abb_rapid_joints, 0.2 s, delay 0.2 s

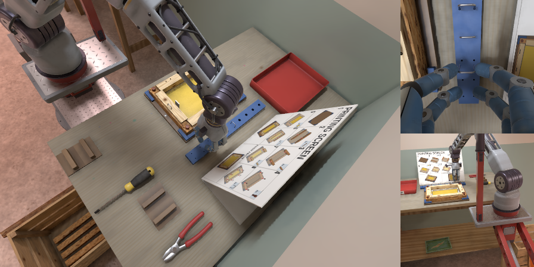R joints -21 43 86 0 51 21, 887 229 884, 0 0 -100, 100 0 0, 21, tips 18 -19 146, 18 19 146, -18 15 145, -18 -15 145. Torso joints 380. Base. Camera 1036 -15 1505, -27 35 -90, 65 75 10
MoveAbsJ [-21.0,43.3,85.7,0.1,51.1,20.7], vmax, fine, tool0;
g_MoveTo 21.4;
Set_thumb [18.4,-18.9,146.4];
Set_index [18.4,18.5,146.2];
Set_middle [-18.4,15.2,145.5];
Set_ring [-18.4,-14.8,145.4];
Set_torso [380.0];
Set_base [0.0,0.0,0.0];

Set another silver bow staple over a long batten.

MoveAbsJ [-22.7,37.7,90.4,0.1,51.8,12.3], vmax, fine, tool0;
g_MoveTo 5.8;
Set_thumb [18.4,-15.0,145.5];
Set_index [18.4,12.9,144.4];
Set_middle [-18.4,12.6,144.7];
Set_ring [-18.4,-12.2,144.7];
Set_base [-0.1,0.0,0.0];
